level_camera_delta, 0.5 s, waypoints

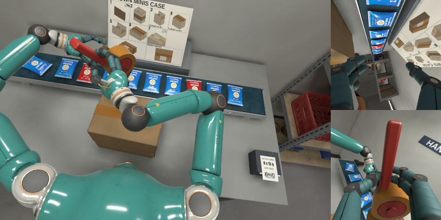R -152 477 411, -54 4 84, 61 -66 43, 16, tips 0 -17 145, 12 18 146, -12 14 146. L -199 669 611, 85 49 17, -4 -26 96, 90, tips 0 54 146, 12 -53 147, -12 -53 147. Base. Camera 1745, 10 88 46, 99 -11 0

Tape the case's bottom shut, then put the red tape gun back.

R645475466497469498485t500530484i500471485m500483492 L484499451565563496499t500501500i500500500m500500499 B500500500
